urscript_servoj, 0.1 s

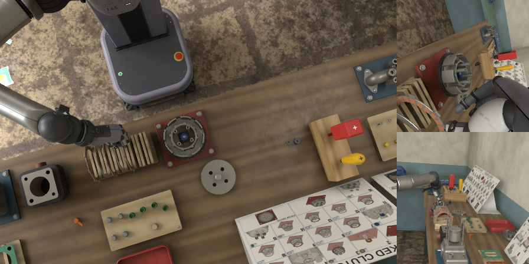R joints 104 64 82 111 -68 -53 -56, 492 -112 155, 39 0 -92, 0 100 0, 6, tips 12 26 105, 13 52 105, 6 36 62, -8 34 56. Torso joints 698. Base. Camera 630 71 1122, -11 3 -99, 30 96 0
servoj([1.8237, 1.1215, 1.4381, 1.9300, -1.1837, -0.9170, -0.9838])
rq_move(238)
set_thumb([0.012, 0.026, 0.105])
set_index([0.013, 0.052, 0.105])
set_middle([0.006, 0.036, 0.062])
set_ring([-0.008, 0.034, 0.056])
set_torso([0.698])
set_base([0.000, 0.000, 0.0000])

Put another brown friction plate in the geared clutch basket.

servoj([1.8220, 1.1193, 1.4376, 1.9267, -1.1837, -0.9138, -0.9844])
rq_move(237)
set_middle([0.006, 0.036, 0.061])
set_ring([-0.008, 0.034, 0.055])
